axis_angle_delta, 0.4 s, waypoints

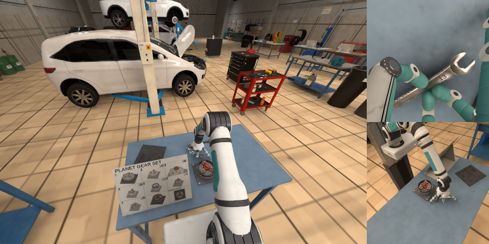R 631 -89 12, -3 4 -100, -65 76 5, 11, tips 0 -14 132, 105 -34 136, 8 11 133, -7 11 133, -107 -35 135. Base. Camera 27 167 883, 76 -18 -63, -23 -97 0

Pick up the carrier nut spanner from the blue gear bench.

position: 0.0 -0.1 0.5; rotation: 0.21 0.98 -0.03 0.1; gripper: 0.0; thumb: 0.0 0.3 -0.2; index: -0.4 0.1 0.3; middle: -0.1 -0.4 -0.2; ring: 0.1 -0.3 -0.2; little: 0.0 0.0 0.0
base: 0.0 0.0 0.0
